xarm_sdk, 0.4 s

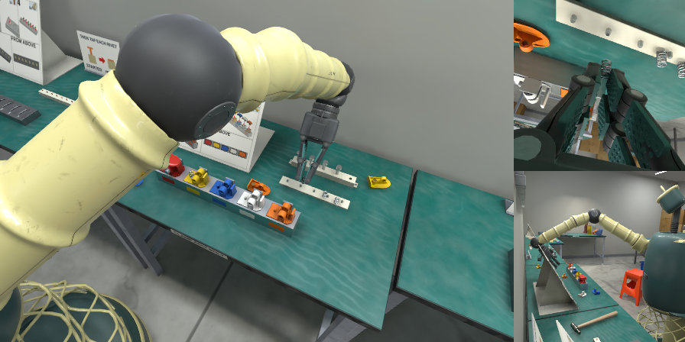R 798 -360 77, -61 -20 -77, 32 -95 0, 10. Base. Camera 377 -571 637, 48 42 -77, 67 -74 1
arm.set_servo_cartesian([798.2, -359.5, 76.9, -179.6, 40.1, 19.1])
arm.set_gripper_position(74)
base.move(0.0, 0.0, 0.0)

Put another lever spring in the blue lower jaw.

arm.set_servo_cartesian([754.8, -317.8, 149.3, -179.8, 40.2, 42.9])
arm.set_gripper_position(46)
